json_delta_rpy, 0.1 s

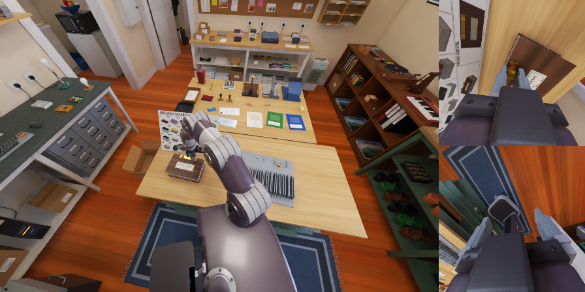R 254 -417 307, 1 -1 -100, -56 -83 0, 94. L -127 615 95, 1 0 -100, -16 -99 0, 24. Base. Head 80 53. Camera -48 74 922, 10 59 -80, 99 -17 0

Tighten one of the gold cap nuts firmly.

{"left": {"position": {"x": 0.1, "y": 0.7, "z": 0.0}, "rotation": {"roll": 0.4, "pitch": -0.1, "yaw": -12.8}, "grip": 0.00}}
